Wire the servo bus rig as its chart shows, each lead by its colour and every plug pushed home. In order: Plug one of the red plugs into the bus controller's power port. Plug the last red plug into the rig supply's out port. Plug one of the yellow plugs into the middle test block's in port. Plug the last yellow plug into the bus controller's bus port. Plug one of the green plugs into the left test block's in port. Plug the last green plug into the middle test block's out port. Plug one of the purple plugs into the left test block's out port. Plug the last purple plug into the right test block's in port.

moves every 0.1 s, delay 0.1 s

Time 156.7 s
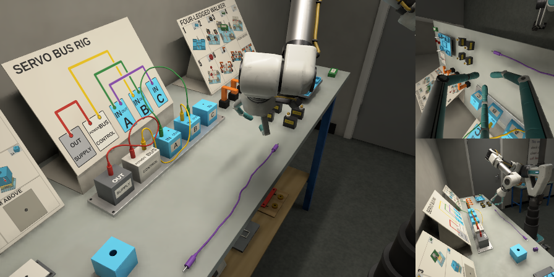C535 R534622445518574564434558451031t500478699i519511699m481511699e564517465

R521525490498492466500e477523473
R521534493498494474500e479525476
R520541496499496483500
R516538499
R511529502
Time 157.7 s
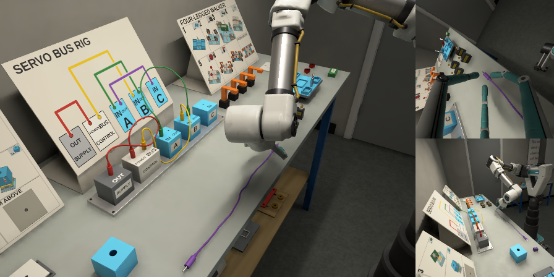C535 R546640443540564566467577445031t500478699i519511699m481511699e553532456

hold
R501501502500501499500
R502505505
R503509510500502499500
R503512513499502500500
R503513512499502500500
R502513508
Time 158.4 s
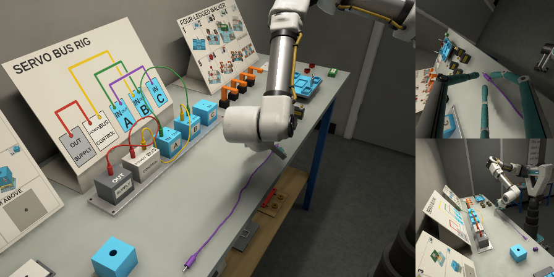C535 R547642446542564565466577446031t500478699i519511699m481511699e554534458

R501512504500501500500
R500511501
R500510499
R500509499
R500507499
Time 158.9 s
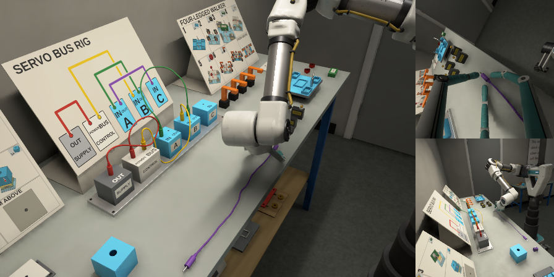C535 R547648448543564564466577446031t500478699i519511699m481511699e553538460

R500506500
hold
Ri500506502m499506502
Ri500507502m498508502
Ri500509502
Ri500510502m498510502
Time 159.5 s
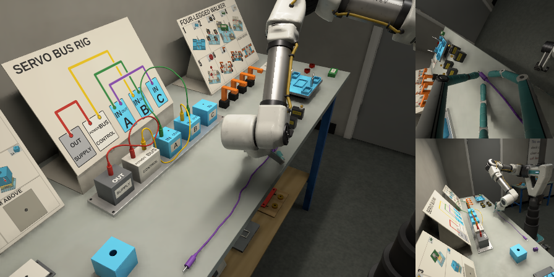C535 R547649448543564564466577446027t500478699i519505698m483506698e553539459

Ri500511502m497511503
Rt500486500i479493492m521492492
Rm521492492
Ri486493495m516493494
Ri487497496m512498496
Ri485499495m513499495
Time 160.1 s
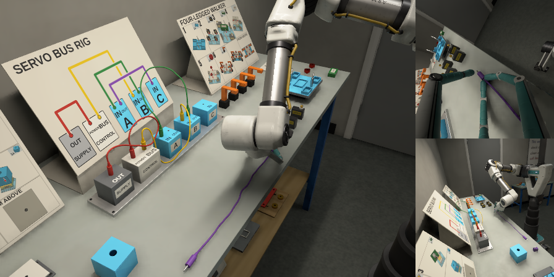C535 R547650448543564564466577446021t500464699i508501695m493500694e553539460

Ri484498493m515498494
hold
hold
hold
hold
R500486499e502490499
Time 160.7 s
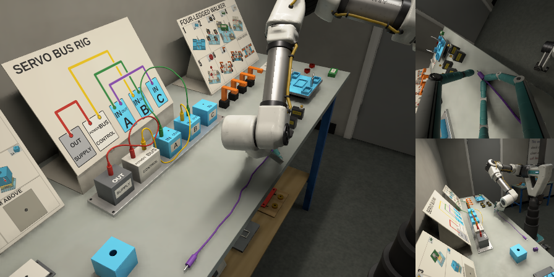C535 R547650448543564564466577446021t500464699i507501694m493500694e553539460

R498472498500500502500e506479501
R491455497500502510500e514461505
R485447496500504519500
R479449496499506527500
R476455496498508532500
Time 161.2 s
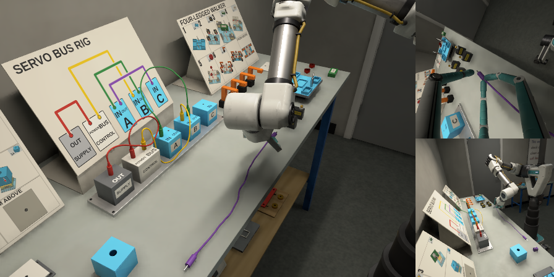C535 R543637448536569563455572447021t500464699i507501694m493500694e557529461

R471461497496509535500
R468464497495510536500
R464468497493511536500
R460471497491512535500
R455475499488512534500e528486525
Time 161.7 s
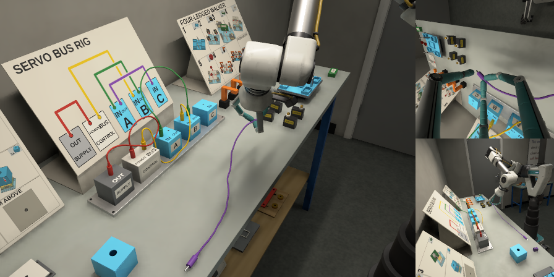C535 R527623446506583555421537452021t500464699i507501694m493500694e569513468

R453477501487512534500
R451480503485512533500
R451483504484512532500
R451487505481513531500
R451491506480512530500
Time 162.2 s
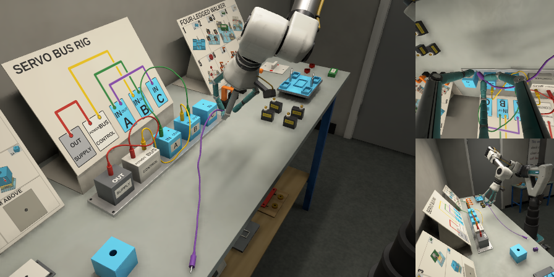C535 R504615446474588540407488465021t500464699i507501694m493500694e579510479

R453494507478512530500
R456498507477511529500e519537539
R458502509475511527500e520544540
R459506510474510525500e520550539
R459513512476508521500e514553532
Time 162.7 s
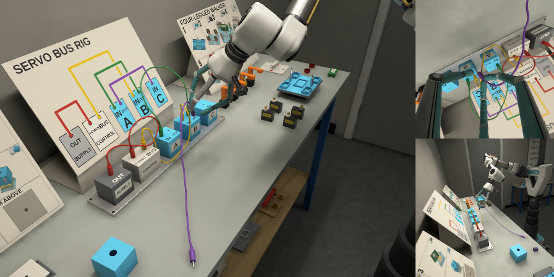C535 R483612448445581520416446492021t500464699i507501694m493500694e586522493

R460519514481506517500
R469520511488504511500
R479517508
R490510503
R496504500
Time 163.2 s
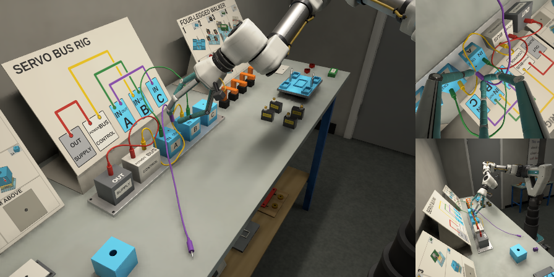C535 R469618453432573508428432511020t500464699i507500694m493500694e588539502

hold
hold
hold
R501496498
R502493498
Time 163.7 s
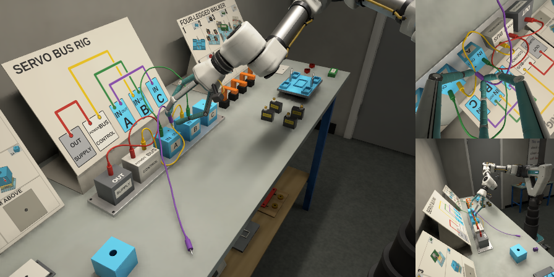C535 R468619453432573508428431511020t500464699i507500694m493500694e588541502

R502488496
R501486494
R498487493
R496490492
R493496494
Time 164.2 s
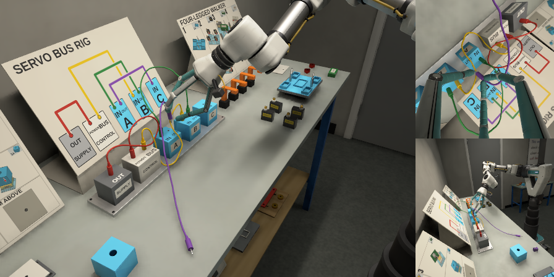C535 R468615452432573508428431511020t500464699i507500694m493500694e588539502

R492501496
R493507499e496503499
R496510501
R499511501
R500509500
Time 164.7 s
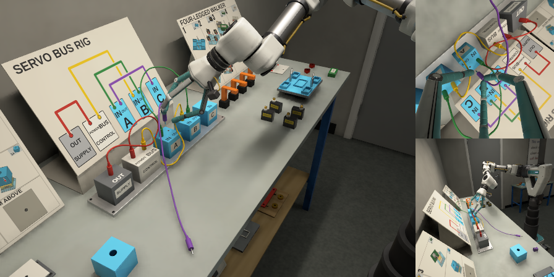C535 R466616451432573508428431511020t500464699i507500694m493500694e586539500

R500506499
hold
hold
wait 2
R505499499
R508500499
